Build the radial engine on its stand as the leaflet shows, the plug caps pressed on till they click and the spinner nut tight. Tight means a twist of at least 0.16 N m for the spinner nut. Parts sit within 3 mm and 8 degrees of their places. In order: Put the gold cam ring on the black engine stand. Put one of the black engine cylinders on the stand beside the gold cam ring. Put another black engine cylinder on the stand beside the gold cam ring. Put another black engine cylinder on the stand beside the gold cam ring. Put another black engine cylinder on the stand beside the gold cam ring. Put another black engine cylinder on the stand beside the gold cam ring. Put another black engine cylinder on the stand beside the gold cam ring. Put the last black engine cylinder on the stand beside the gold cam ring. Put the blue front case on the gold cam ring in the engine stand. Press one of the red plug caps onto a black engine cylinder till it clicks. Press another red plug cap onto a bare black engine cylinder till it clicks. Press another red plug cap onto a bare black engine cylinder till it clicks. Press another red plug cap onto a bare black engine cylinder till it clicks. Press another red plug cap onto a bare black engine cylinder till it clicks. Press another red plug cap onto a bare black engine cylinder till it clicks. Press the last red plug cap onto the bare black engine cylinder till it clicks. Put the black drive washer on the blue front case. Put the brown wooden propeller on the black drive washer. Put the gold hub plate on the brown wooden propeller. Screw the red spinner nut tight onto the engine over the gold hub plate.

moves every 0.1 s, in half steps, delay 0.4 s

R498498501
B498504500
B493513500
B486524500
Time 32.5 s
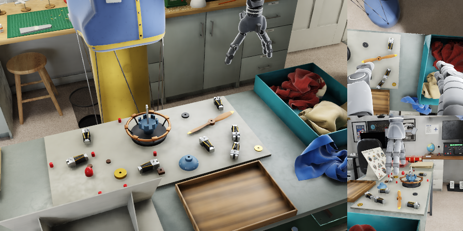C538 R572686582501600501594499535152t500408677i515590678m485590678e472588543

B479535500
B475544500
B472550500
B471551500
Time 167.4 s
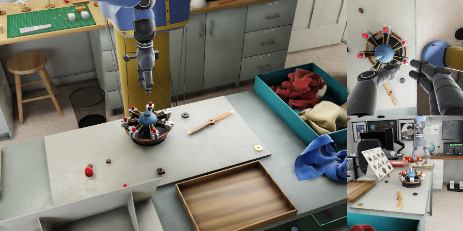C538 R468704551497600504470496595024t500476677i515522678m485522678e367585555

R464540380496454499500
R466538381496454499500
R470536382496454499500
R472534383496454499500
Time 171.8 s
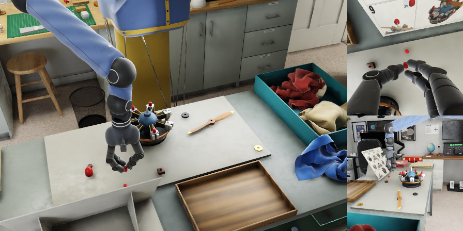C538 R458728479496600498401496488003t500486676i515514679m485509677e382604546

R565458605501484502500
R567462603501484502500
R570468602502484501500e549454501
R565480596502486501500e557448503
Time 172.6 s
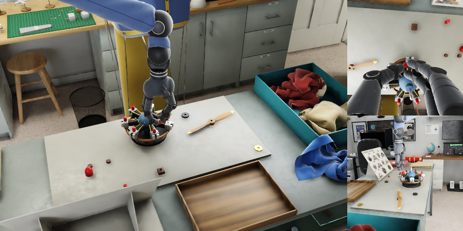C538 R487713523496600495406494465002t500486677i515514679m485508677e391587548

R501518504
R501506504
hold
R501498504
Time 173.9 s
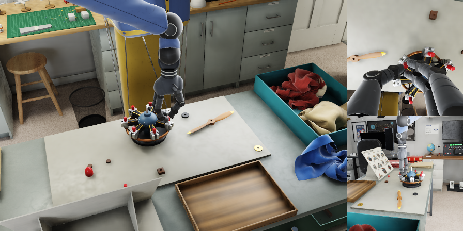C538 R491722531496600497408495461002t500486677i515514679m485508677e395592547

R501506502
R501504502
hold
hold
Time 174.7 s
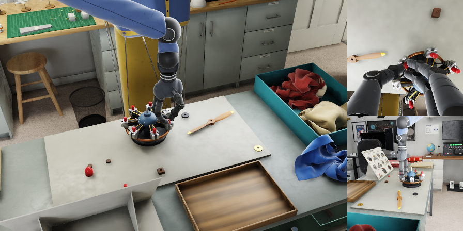C538 R491725531497600498408496461002t500486677i515514678m485508677e395594546

R499482504t500497499i500503499m500504500
R498476501t500496499i500504499m500505500
R491476494t500495500i500504500m500508501
R484480490i500503500m500508501
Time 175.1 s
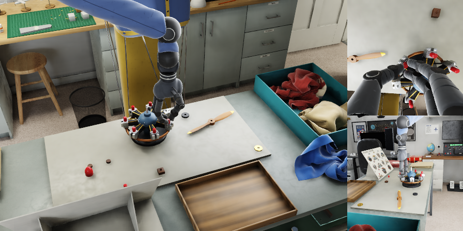C538 R491724531497600498408496461005t500485677i515515679m485509677e395593546

R482488489
R484496490
R491502495
R498506501
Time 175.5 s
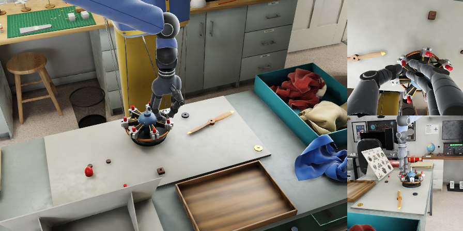C538 R489720530497600498408496461015t500480676i515519678m485516678e392591547

R501508502
R501506502e504502499
hold
hold
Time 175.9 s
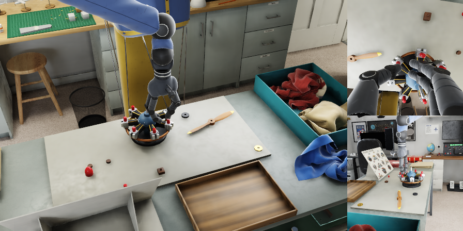C538 R486720528497600498408497461018t500479677i515520678m485519678e390592547

Rt500498501
hold
R500502500
R497490495498502501500t500498501
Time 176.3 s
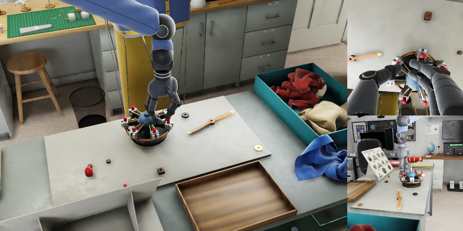C538 R486721528497600498408497461017t500480676i515520678m485519678e390591548

R490480483498506501500t500494501i500503500m500503500
R474476450500514500500t500496500
R460478419500524500500t500498500m500503500
R451492404500530500500
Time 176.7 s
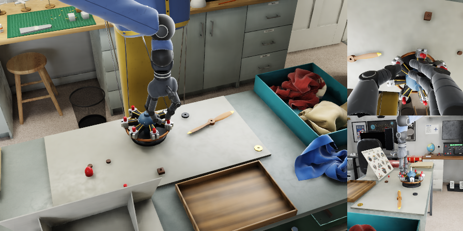C538 R486720527497600498408497462018t500479677i515520678m485519678e390591548

R450506402500532500500t500501500
R449510399500532500500
R447512397498532499500e502522494
R445514396498532501500
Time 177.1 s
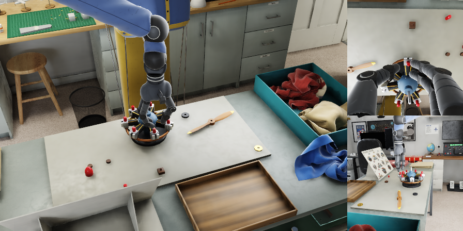C538 R478717511497600499403497477025t500475677i515523678m485522678e385591549

R449516399498532501500
R450528402498530499500
R454540409498528499500
R465546429496522501500
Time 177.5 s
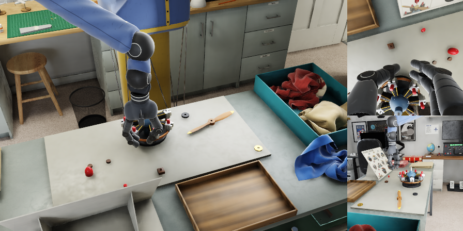C538 R466720488497600501400497502024t500476677i515523678m485523678e384596548

R480548457496514501500
R490538483
R498524499
R502512507
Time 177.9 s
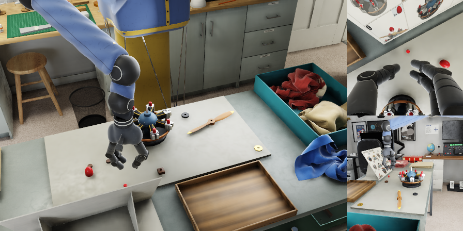C538 R456729468498600502403498522024t500476677i515523678m485523678e389605545

R502506507
hold
hold
hold
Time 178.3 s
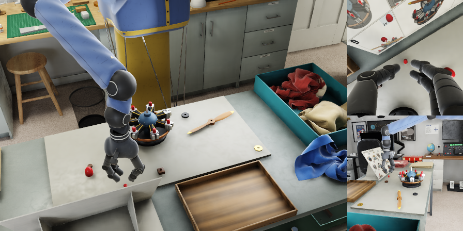C538 R455736465498600501403498525024t500476677i515523678m485523678e390609544

R501516504
R499536504
R499538504
R501530504t500505500i500495500m500496500
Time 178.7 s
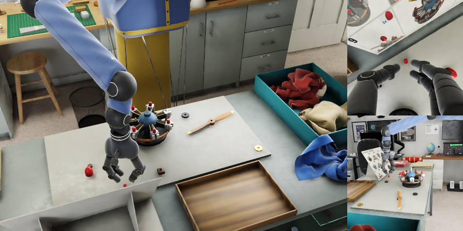C538 R455736465498600500403498525024t500476677i515523678m485523678e390610544

R501516504500502500500m500495500
R501504504t500506500i500495500m500495500
Rt500506500i500495500m500495500
Rt500506500i500495500m500495500
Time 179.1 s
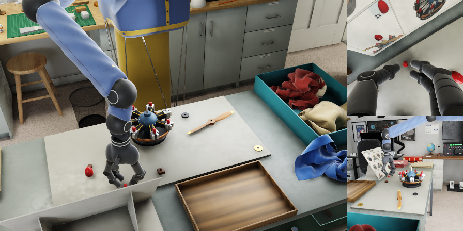C538 R455744466498600500403498525022t500477677i515522678m485522678e390614544

Rt500506500i500494500m500495500
Rt500503500i500498500m500495500
Rt500500499i500500499m500495500
Rm500495500
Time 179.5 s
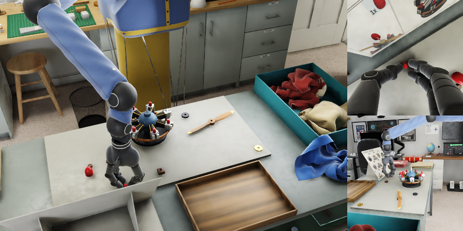C538 R455745466498600501403498526008t500485677i515516678m485516678e391615543

Rt500503499i500497499m500499500
R499494504t500506499i500494499m500499499
R501486504t500507498m500499498
R503464511i500494498
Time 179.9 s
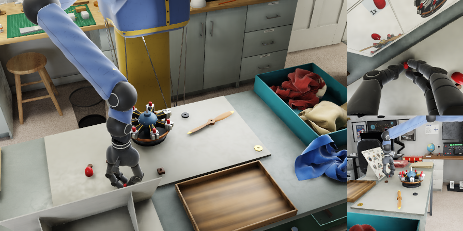C538 R454745466498600501403498526005t500486677i515516678m485510678e391615543

R508444523i500493497e497466503
R519432551499498502500e483458508
R532430581e477458510
R540438598e477466510
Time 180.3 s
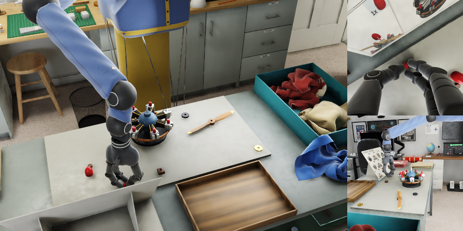C538 R455742467498600501403497526001t500488676i515515679m485508676e389613544

R545448603501498502500
R544456607
R543460611
R543460609502498501500
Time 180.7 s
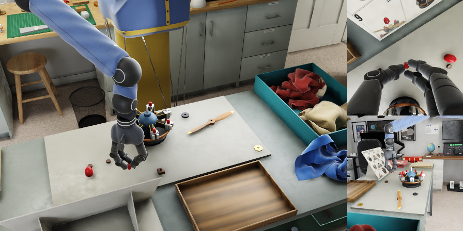C538 R461728482497600499403497525001t500488676i515515679m485508676e382602547

R546458606e510476503
R548460604501498502500e526452505
R548462604e536446506
R549466609e534464503
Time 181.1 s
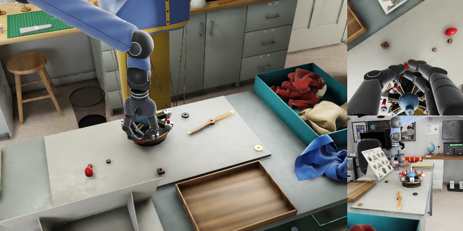C538 R470719505496600499403496523001t500488676i515515679m485508676e379597549

R549472611504498501500
R546484606503498503500
R540504596
R531530570
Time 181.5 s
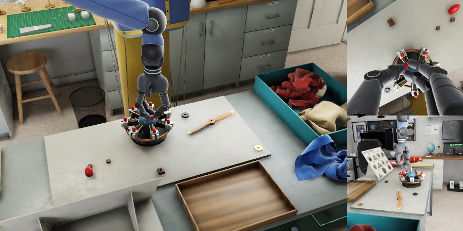C538 R480712528495600498403495522001t500488676i515515679m485508676e384586550

R520548543
R511542522e517528490
R506528510e508518494
R503514505e501512496
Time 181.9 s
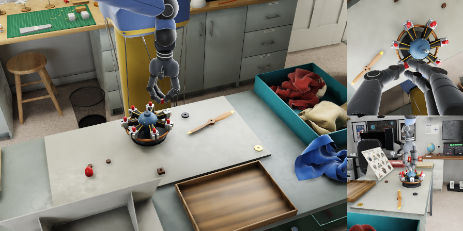C538 R488713548493600499403494522001t500488676i515515679m485508676e393586548

R501506504
R501502504
hold
hold
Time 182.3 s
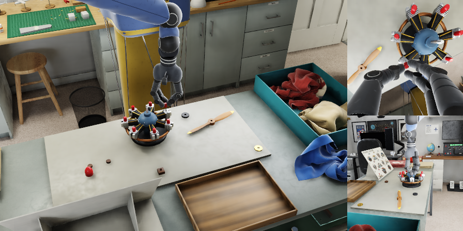C538 R489720550493600500403494522001t500488676i515515679m485508676e396590547

hold
R503502503497498497500
R503506503495498495500
R501508502497500497500
R500508500
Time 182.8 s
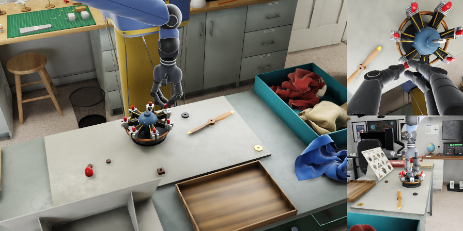C538 R489721550494600500403494522001t500488676i515515679m485508676e396591547

R502508501
R504508501
R503506503
R501504502
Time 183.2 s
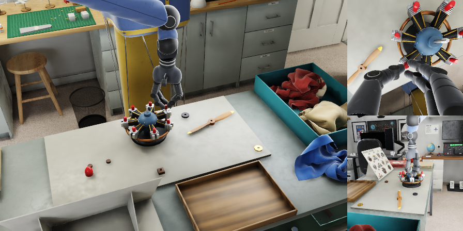C538 R490723550496600498402496521001t500488676i515515679m485508676e394592547

R501502502
hold
hold
R501496504t500503499i500495498
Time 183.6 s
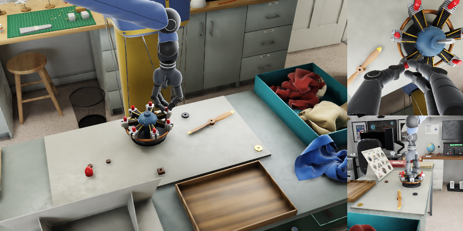C538 R490725550496600497402496521001t500488676i515515679m485508676e395594546

Rt500501500i500498500
R501492502t500499500i500501500m500501500
R501488502t500498500i500502500m500503500
R501482504t500497499i500503499m500504500
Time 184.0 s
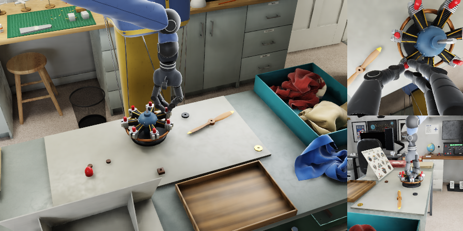C538 R490725550496600497402496521001t500488676i515515678m485508676e395594546

R499476504t500496499i500504499m500505500
R487476501t500493500m500507501
R477482500i500501500m500507501
R475490501m500505501
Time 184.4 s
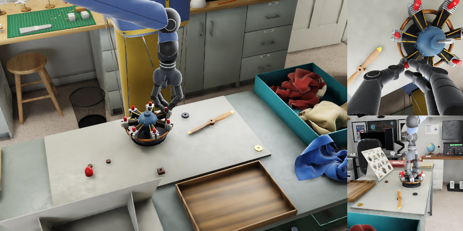C538 R490724550496600497402496521005t500486677i515517679m485510676e394593546

R477498502m500503501
R487502503m500502501
R498504501
R501506502
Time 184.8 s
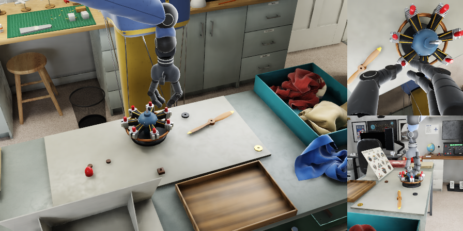C538 R486720550496600497402497521016t500480676i515520678m485517677e389591548

R501508502
hold
R497504503
hold
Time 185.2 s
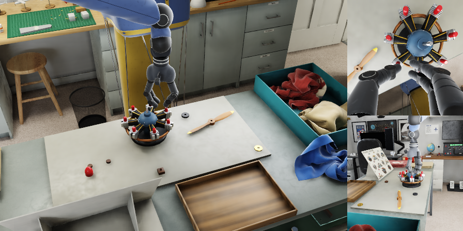C538 R484721550496600497402497521018t500479676i515520678m485519678e388592548

Rt500499501
R499502502499500502500t500499501
R499492502e506494502
R499482504e501486504
